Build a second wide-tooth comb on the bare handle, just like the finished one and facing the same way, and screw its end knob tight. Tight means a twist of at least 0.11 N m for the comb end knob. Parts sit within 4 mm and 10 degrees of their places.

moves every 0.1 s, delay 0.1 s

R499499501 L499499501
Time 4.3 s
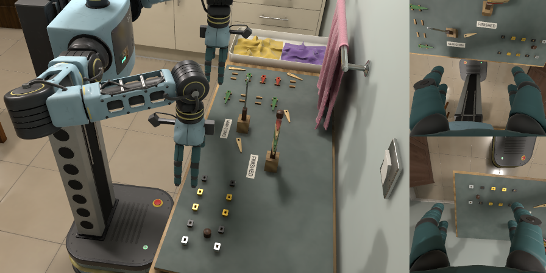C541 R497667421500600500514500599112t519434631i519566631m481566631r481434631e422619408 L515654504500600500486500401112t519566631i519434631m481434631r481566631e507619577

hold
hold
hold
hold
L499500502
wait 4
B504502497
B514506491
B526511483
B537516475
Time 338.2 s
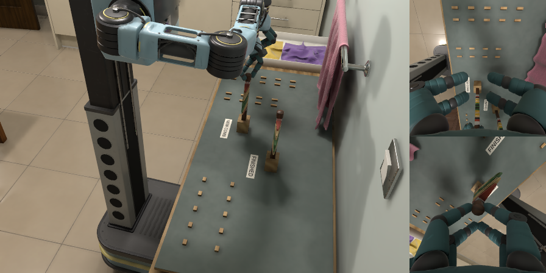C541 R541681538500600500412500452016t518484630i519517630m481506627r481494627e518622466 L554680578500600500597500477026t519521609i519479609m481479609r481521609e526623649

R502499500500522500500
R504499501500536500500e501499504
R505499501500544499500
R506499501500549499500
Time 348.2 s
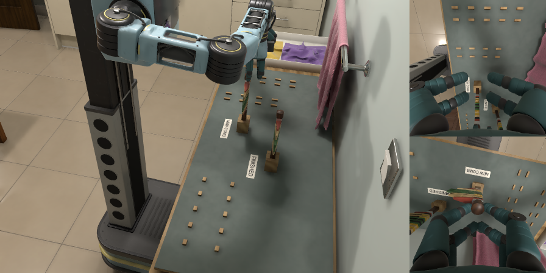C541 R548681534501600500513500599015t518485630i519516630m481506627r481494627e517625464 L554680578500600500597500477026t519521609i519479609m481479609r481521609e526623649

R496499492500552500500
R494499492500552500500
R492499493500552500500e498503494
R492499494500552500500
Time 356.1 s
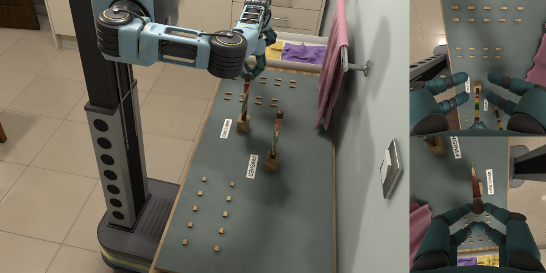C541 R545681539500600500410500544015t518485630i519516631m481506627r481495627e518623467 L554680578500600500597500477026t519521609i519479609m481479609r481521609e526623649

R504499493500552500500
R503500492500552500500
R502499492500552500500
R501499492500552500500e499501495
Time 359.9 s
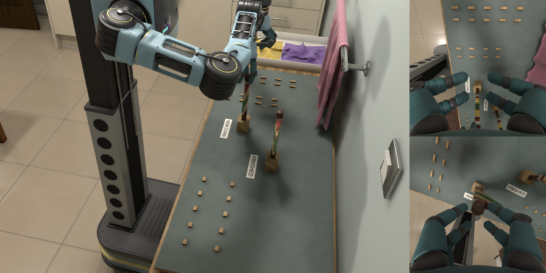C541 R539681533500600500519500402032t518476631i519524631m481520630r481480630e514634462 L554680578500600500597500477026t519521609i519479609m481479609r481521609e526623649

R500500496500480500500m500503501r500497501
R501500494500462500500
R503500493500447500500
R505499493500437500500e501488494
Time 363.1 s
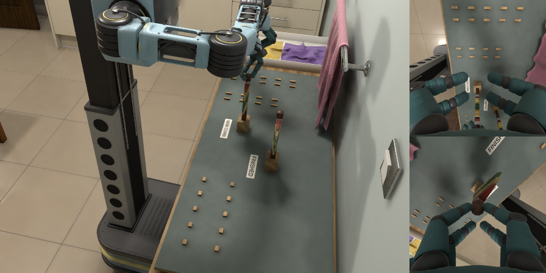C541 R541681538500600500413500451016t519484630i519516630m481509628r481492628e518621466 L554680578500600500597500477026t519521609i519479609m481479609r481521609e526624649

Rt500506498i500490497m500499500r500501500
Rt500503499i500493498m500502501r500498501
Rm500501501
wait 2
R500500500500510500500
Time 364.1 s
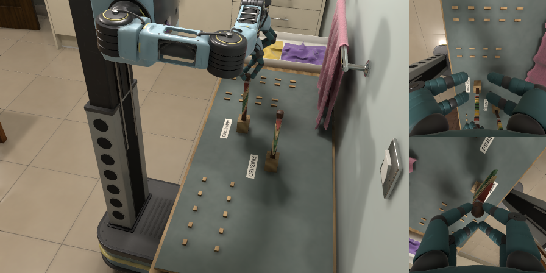C541 R542681538500600500404500471014t519485630i519515630m481508628r481493628e518622466 L554680578500600500597500477026t519521609i519479609m481479609r481521609e526624649

R507500501501551500500t500506498i500488495m500495498r500505498
R507500499501552500500t500507497i500485494m500494497r500506497
R507501498501553500500t499508497i500483493m500492496r500508496
R507500497500553499500t499509496i500482492m500491495r500509495e500501499
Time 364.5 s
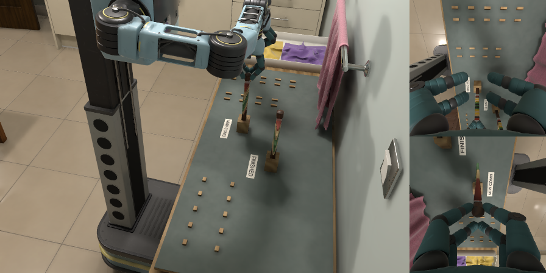C541 R544681538500600500404500530013t519486630i519515630m481507628r481494628e518623467 L553680578500600500597500477026t519521609i519479609m481479609r481521609e526623649

R507500496500552499500m500491496
R506499495500552499500r500508496
R505499494500552500500
R504499493501553500500
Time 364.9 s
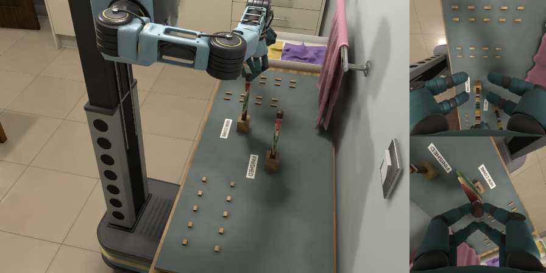C541 R546681537500600500440501580012t518485630i519514630m481506627r481495627e518623466 L553680578500600500597500477026t519521609i519479609m481479609r481521609e526623649

R503499493501552500500
R501499492500552499500e498501493
R500500491500552500500
R499500491500553500500
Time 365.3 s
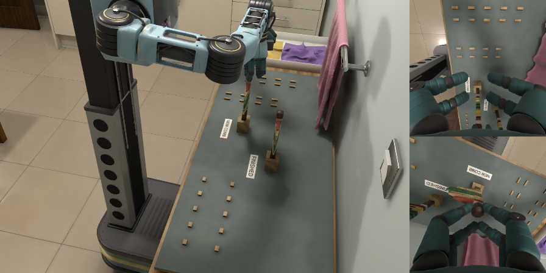C541 R547681535500600500497500600012t518485630i519514630m481506627r481494627e517625465 L553680578500600500597500477026t519521609i519479609m481479609r481521609e526623649

R498500491500553500500
R497499491500553499500
R496500491500552499500e498502492
R495500491500552500500
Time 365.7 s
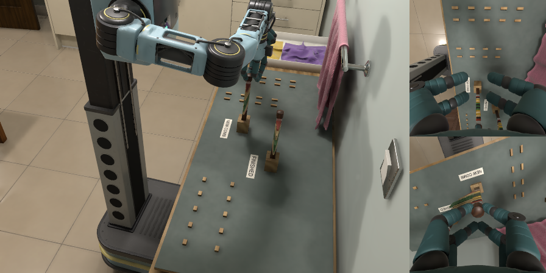C541 R547681533500600500556500583012t518486629i519514630m481506627r481494627e516626462 L553680578500600500597500477026t519521609i519479609m481479609r481521609e526623649

R494499492500552500500
R493499494500553500500
R492499496500553500500
R491499497500552500500
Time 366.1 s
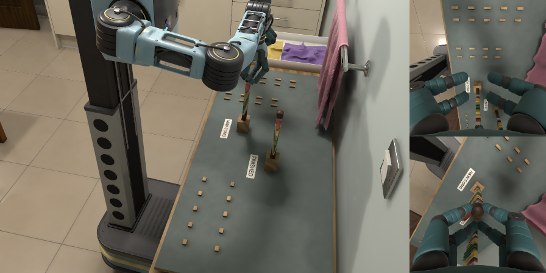C541 R545681531500600499594500535012t518485629i519514630m481506627r481494627e515627460 L554680578500600500597500477026t519521609i519479609m481479609r481521609e526623649

R490499498500552500500e498504497
R490499499501552500500
R490499500501552499500
R490499502500552499500
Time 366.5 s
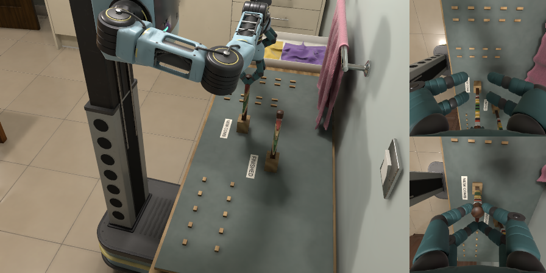C541 R543681530500600499597500474012t518485629i519514630m481506627r481494627e515629459 L554680578500600500597500477026t519521609i519479609m481479609r481521609e526623649

R491499503500552500500
R491499504500552500500
R493500504500551500500e500506504
R494500504500545500500
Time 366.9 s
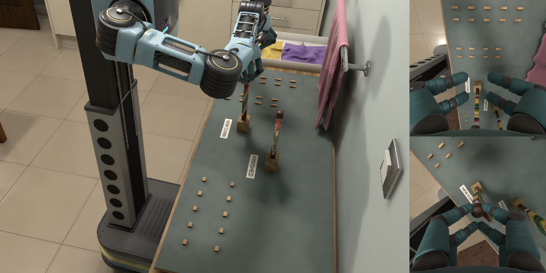C541 R540681532500600499563499423012t518485629i519514630m481506627r481494627e514632460 L554680578500600500597500477026t519521609i519479609m481479609r481521609e526623649

R495499504500537500500
R496499503500524500500
hold
hold
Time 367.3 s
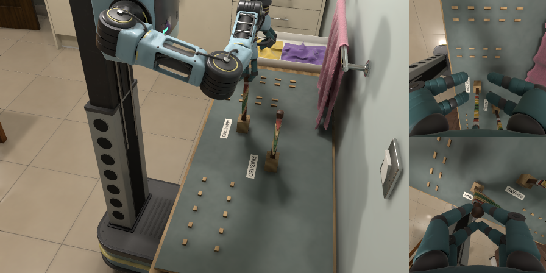C541 R539681533500600499522499402012t518485629i519514630m481506627r481494627e514634461 L554680578500600500597500477026t519521609i519479609m481479609r481521609e526623649

Rt501509497i499483493
Ri499483493
Ri499483493
Rt500505499i499491497m500496498r500504498
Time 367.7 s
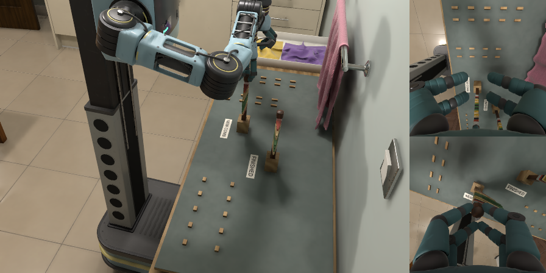C541 R539681533500600499518499402012t519486629i519514630m481506627r481494627e514634462 L554680578500600500597500477026t519521609i519479609m481479609r481521609e525623649

Rt499500500i500500499m500499500r500499500
Rt499498500i500502500m500502500r500498500
Rt499496499i500504499m500504500r500496500
Rt500492500i500506500m500511501r500490501
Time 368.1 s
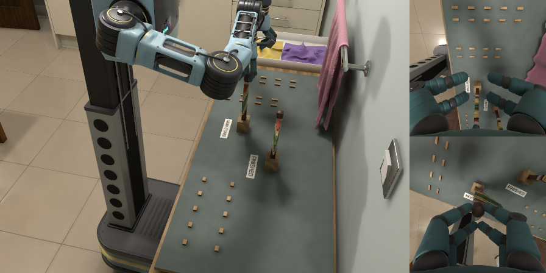C541 R539681533500600499518499402017t518484630i519517630m481507628r481492628e514634462 L554680578500600500597500477026t519521609i519479609m481479609r481521609e525623649

Rt500492501i500507500m500513502r500487502
Rt500495502i500506501m500512503r500488503
Rt500498501i500503501m500508502r500492502
R499500498500493500500r500495502
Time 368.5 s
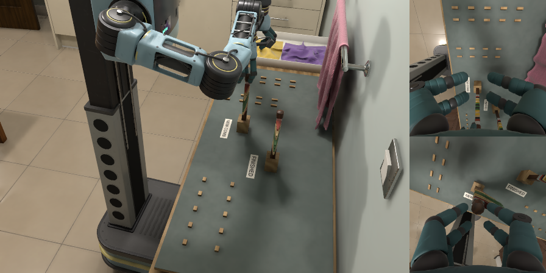C541 R539681533500600499519499402031t518476631i519524631m481520630r481480630e514634462 L554680578500600500597500477026t519521609i519479609m481479609r481521609e526623649

R500500496500480500500m500503501
R501499494500464500500
R503499493500449500500r500499500
R505499493501440500500e501489494
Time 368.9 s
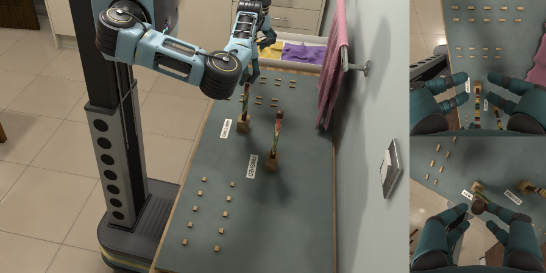C541 R539681532500600499544499410032t518476631i519524631m481523631r481477631e514634461 L554680578500600500597500477026t519521609i519479609m481479609r481521609e526623649

R507499493500436500500
R508500494500434500500
R509499496500433500500
R509499498500433500500
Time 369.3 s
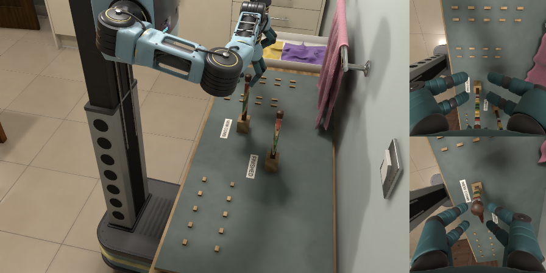C541 R542681530500600499594499465032t518476631i519524631m481524631r481476631e515630459 L554680578500600500597500477026t519521609i519479609m481479609r481521609e526623649

R509499500500433500500e503490503
R508500502500434500500
R508500503500434500500
R507499505500434500500
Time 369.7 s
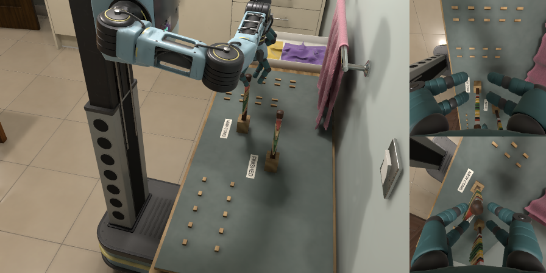C541 R546681530500600499591500542032t518476631i519524631m481524631r481476631e515627460 L554680578500600500597500477026t519521609i519479609m481479609r481521609e526624649

R506499507500433500500
R504499508500433500500e503493510
R502499509500433500500
R499499509500433500500
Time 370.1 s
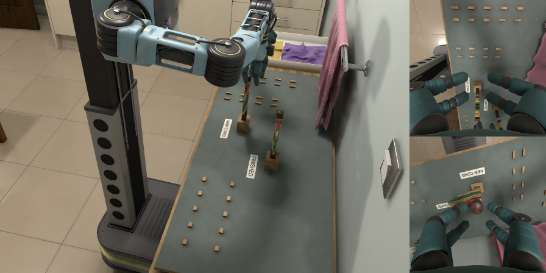C541 R548681533500600500533500594032t518476631i519524631m481524631r481476631e516626463 L554680578500600500597500477026t519521609i519479609m481479609r481521609e526623649

R497499509500433499500
R495499509500434499500
R494500508500434500500e502494507
R492500507500434500500
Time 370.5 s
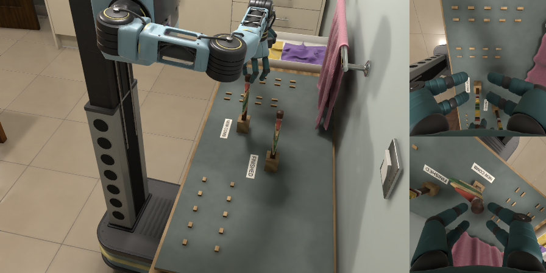C541 R547681537501600500456500590032t518476631i519524631m481524631r481476631e517624465 L554680578500600500597500477026t519521609i519479609m481479609r481521609e526623649

R490499506500433500500
R489499505500433500500
R488499503500433500500
R489500500500438500500
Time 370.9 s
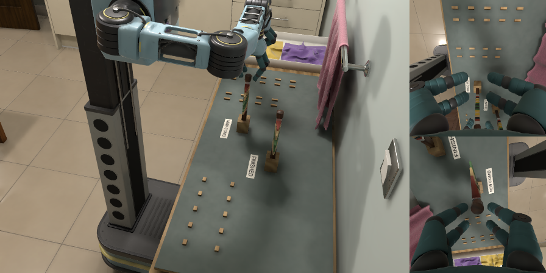C541 R544681539500600500405500532032t518476631i519524631m481524631r481476631e518623467 L554680578500600500597500477026t519521609i519479609m481479609r481521609e526623649

R490500498500447500500e500495497
R493500498500462500500
R496499498500479500500
R497499499500491500500
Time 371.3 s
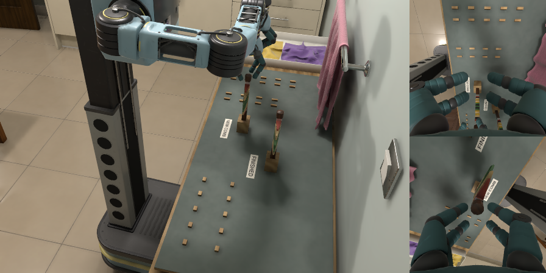C541 R542681539500600500403500474032t518476631i519524631m481524631r481476631e518621466 L554680578500600500597500477026t519521609i519479609m481479609r481521609e526623649

hold
hold
hold
Rt500512500i500488500m500489500r500512500
hold
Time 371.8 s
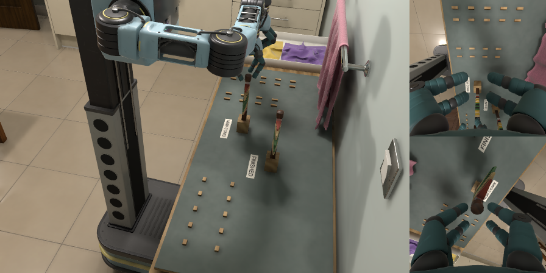C541 R541681539500600500405500470032t518476631i519524631m481524631r481476631e518621466 L554680578500600500597500477026t519521609i519479609m481479609r481521609e526623649

Rt500501499i500497499m500497499r500503499
Rt500504498i500491496m500492497r500507497
Rt500509496i500483493m500486494r500512494
Rt500513495i500481492m500482492r500517493
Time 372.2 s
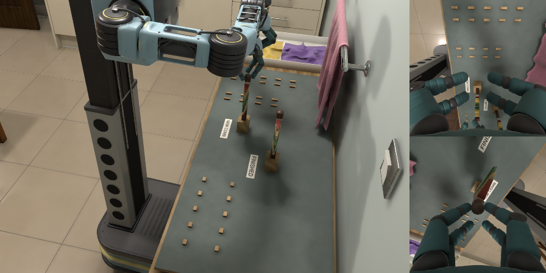C541 R541681539500600500405500470019t518482631i519518631m481515630r481485630e518621466 L554680578500600500597500477026t519521609i519479609m481479609r481521609e526623649

R500499500500505500500r500512495
R501499500500513500500t500513495i500481492m500492496r500509496
R503499500500524499500
R504499500500533499500
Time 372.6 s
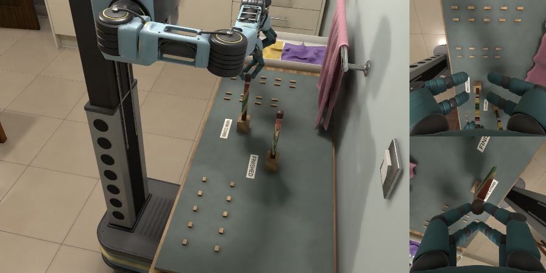C541 R542681539500600500403500475016t518484630i519516630m481506627r481494627e518621466 L554680578500600500597500477026t519521609i519479609m481479609r481521609e526623649

R505499500500539499500
R505499499500542500500
R505499498500543500500
R505499497500543500500
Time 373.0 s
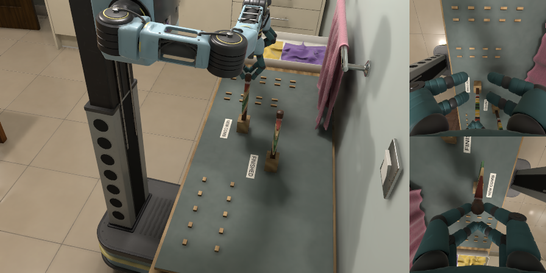C541 R544681539500600500401500517016t518484630i519516630m481506627r481494627e518622467 L554680578500600500597500477026t519521609i519479609m481479609r481521609e526623649

R505499497500543500500e500500500
R505499496500543499500
R504499495500543499500
R504499494500544499500
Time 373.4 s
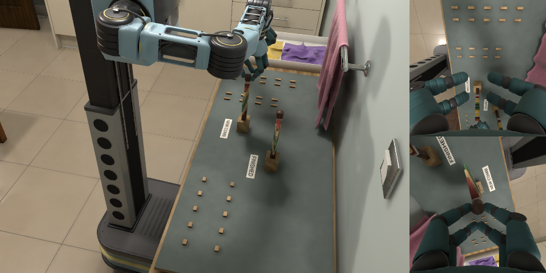C541 R546681538500600500423500563016t518484630i519516630m481506627r481494627e518623467 L554680578500600500597500477026t519521609i519479609m481479609r481521609e526623649

R503499494500541500500
R502499494500535500500
R501499496500525500500
hold
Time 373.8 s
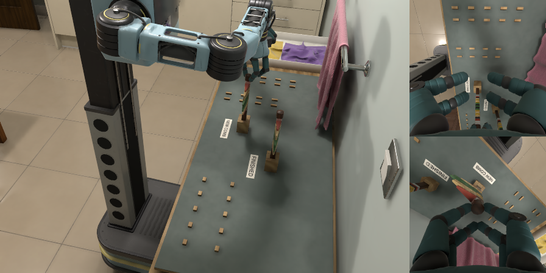C541 R548681536500600500461500592016t518484630i519516630m481506627r481494627e517624466 L554680578500600500597500477026t519521609i519479609m481479609r481521609e526623649

hold
R498499499
hold
hold
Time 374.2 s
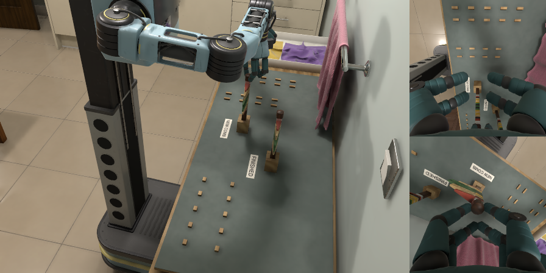C541 R548681536500600500472501596016t518484630i519516630m481506627r481494627e517624466 L554680578500600500597500477026t519521609i519479609m481479609r481521609e526623649

R499499498500509500500e500497499
R499499496500519500500
R499499494500530500500
R499499493500537500500
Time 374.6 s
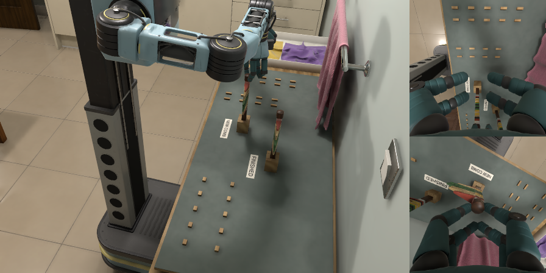C541 R548681535500600500485500599015t518484630i519516630m481506627r481494627e517624465 L554680578500600500597500477026t519521609i519479609m481479609r481521609e526623649

R498499492501541500500
R497499492501542500500
R497499492500543500500
R497499492500544500500e498501494
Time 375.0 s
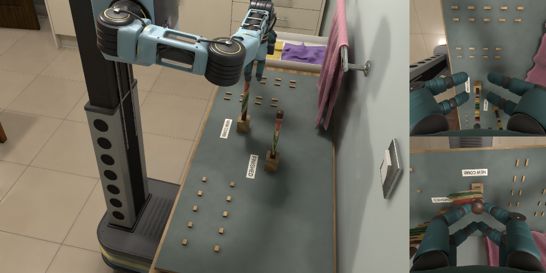C541 R548681533500600500532500595015t518485630i519516630m481506627r481494627e517625463 L554680578500600500597500477026t519521609i519479609m481479609r481521609e526623649

R496499493500544500500
R495499494500543500500
R493500494500543500500
R492499496500542500500
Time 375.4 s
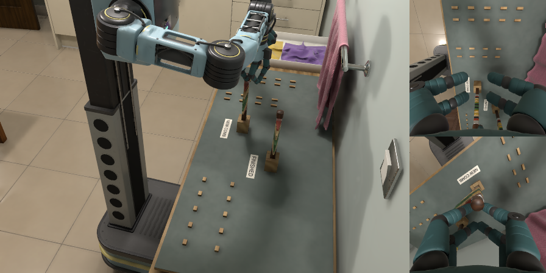C541 R547681531500600500575500566011t518486630i519514630m481506627r481494627e516626461 L554680578500600500597500477026t519521609i519479609m481479609r481521609e526623649

R492499497500538500500
R493499500500531500500
R494499502500519500500i499487495m500491497
R496499503500509500500
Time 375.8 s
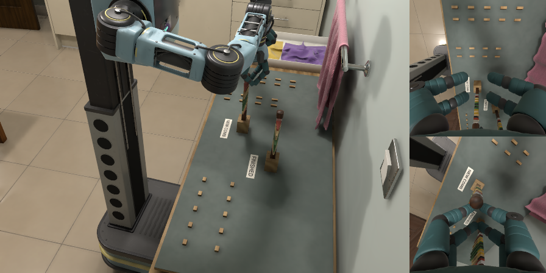C541 R545681529500600499596500529006t518488629i519510629m481506627r481494627e515628459 L554680577500600500597500477026t519521609i519479609m481479609r481521609e525623649

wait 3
Rt501505499i499494498m500496498r500505498
Rt500499500i500500499m500501500r500501500
Rt500498500i500502500m500502500r500498500
Rt500496500i500504500m500504500r500496500
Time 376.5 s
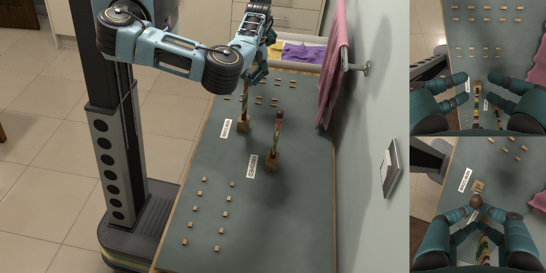C541 R545681529500600499597500524008t517486629i519511629m481507628r481493628e515628459 L554680577500600500597500477026t519521609i519479609m481479609r481521609e525623649

Rt501491500i500510500m500512501r500490501
Rt501490501i500512501m500514502r500488502
Rt501490501i500512501m500512502r500489503
Rt501497501i500506501m500508502r500492502
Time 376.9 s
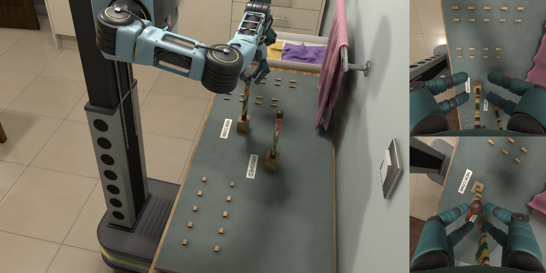C541 R545681530500600499597500525028t518476630i519521630m481517629r481483629e515628460 L553680578500600500597500477026t519521609i519479609m481479609r481521609e525623649

Rt501501501i500501501r500495502
Rm500503501r500497501
hold
Rr500498500
Rr500499500
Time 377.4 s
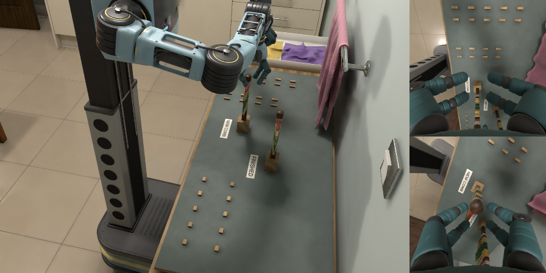C541 R545681530500600499597500525032t519476631i519524631m481523631r481477631e515628459 L554680578500600500597500477026t519521609i519479609m481479609r481521609e526623649

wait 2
R499499499500495500500
R500499500500489500500e501496500
R501500500500484500500
R501500500500483500500
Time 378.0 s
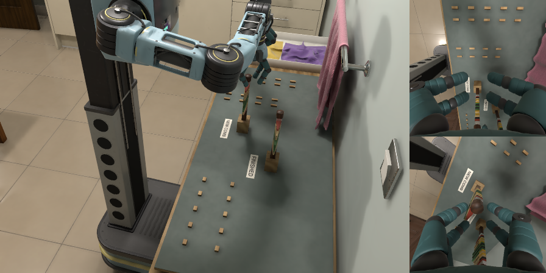C541 R545681530500600499595500532032t519476631i519524631m481524631r481476631e515628459 L554680578500600500597500477026t519521609i519479609m481479609r481521609e526623649

R501500500500488499500
hold
hold
Rt500507500i500494500m500494500r500506500
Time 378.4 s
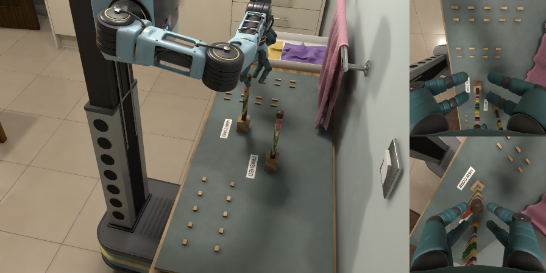C541 R546681530501600499590500544032t519476631i519524631m481524631r481476631e515627460 L554680578500600500597500477026t519521609i519479609m481479609r481521609e526623649

Rt500504499i500497499m500497499r500503499
Rt500509497i500486496m500486496r500514496
Rt500505500i500495500m500495500r500505500
hold
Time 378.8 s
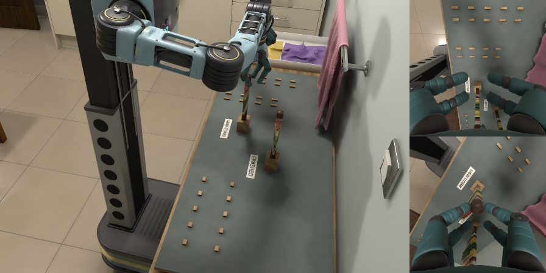C541 R546681530501600499590500544018t519482630i519516630m481516629r481484629e515627460 L554680578500600500597500477026t519521609i519479609m481479609r481521609e526623649

Rt500497501i500504501m500499502r500501502
Rm500497501r500503501
Rt500508497i500489496m500491496r500509496
Rt500518493i500476490m500480490r500520490
Rt500523490i500469484m500474484r500526484
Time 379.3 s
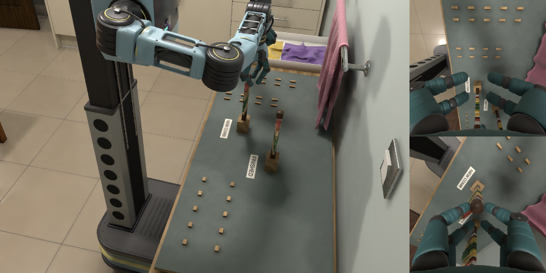C541 R546681530501600499590500544019t519482631i519518630m481512630r481488630e515627460 L554680578500600500597500477026t519521609i519479609m481479609r481521609e526623649

Rm500480488r500520488
Ri500470484
hold
R498499499501501500500
R498499499501503500500
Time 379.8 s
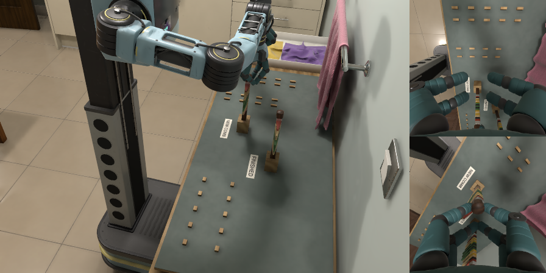C541 R546681530501600499590500544014t519485630i519515630m481505627r481495627e515627460 L554680578500600500597500477026t519521609i519479609m481479609r481521609e526623649

R498498499500504500500
R498498499500505500500
R498499499500505500500
hold
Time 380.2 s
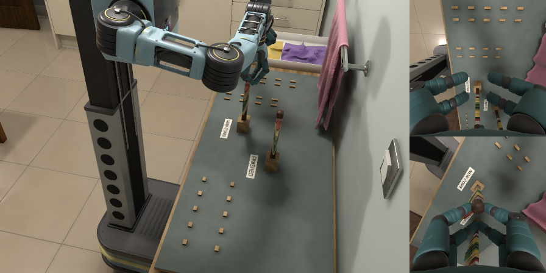C541 R545681530501600499592500540014t519485630i519515630m481505627r481495627e515627460 L554680578500600500597500477026t519521609i519479609m481479609r481521609e526623649

hold
hold
R498499499500502500500
R498499500500504500500
R498499500500506500500
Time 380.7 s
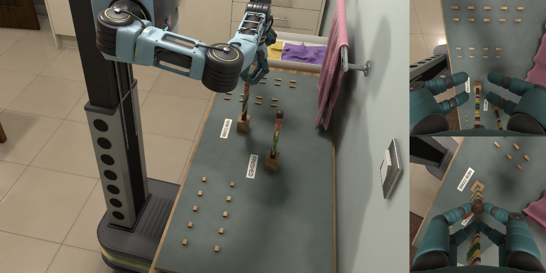C541 R545681530501600499593500538014t519485630i519515630m481505627r481495627e515627459 L554680578500600500597500477026t519521609i519479609m481479609r481521609e526623649

R498499499500506500500
hold
hold
hold
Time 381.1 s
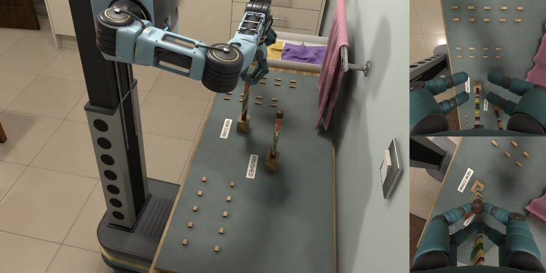C541 R545681530501600499595500532014t518485630i519515630m481505627r481495627e515628459 L554680578500600500597500477026t519521609i519479609m481479609r481521609e526623649

R498499499501503500500
R498499499501506500500
R498499499500508500500
R498499499500508500500
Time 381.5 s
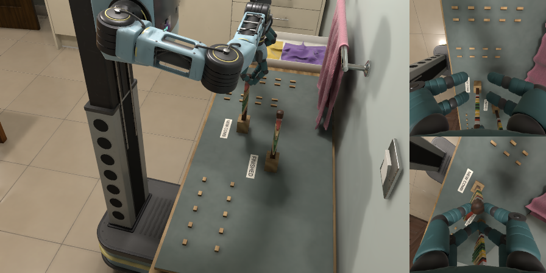C541 R545681530501600500596500529014t518485630i519515630m481505627r481495627e515628459 L554680578500600500597500477026t519521609i519479609m481479609r481521609e526623649

hold
hold
hold
hold
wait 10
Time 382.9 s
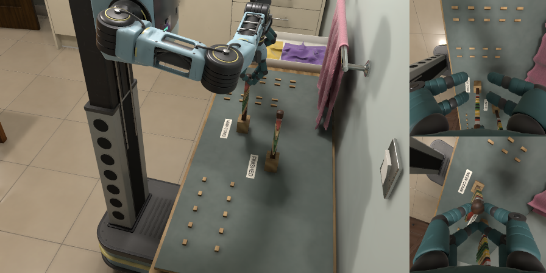C541 R545681530500600499597500524014t518485630i519515630m481505627r481495627e515628459 L554680578500600500597500477026t519521609i519479609m481479609r481521609e526623649

R498499499500506500500
R497499499500511500500
R497499499500514500500i499470484
R497499499500514500500i499470484
R497499499500510500500i499470484
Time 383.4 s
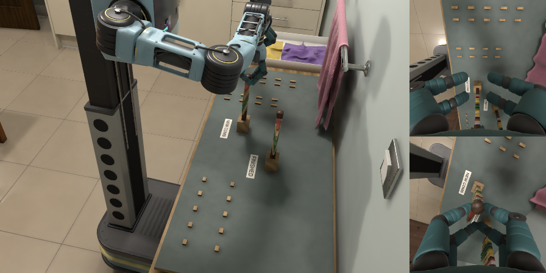C541 R544681530500600499599500515014t518485630i519515630m481505627r481495627e515628459 L554680578500600500597500477026t519521609i519479609m481479609r481521609e526623649

Ri499470483
Ri498470483
R499499499i498470484
Ri498470484
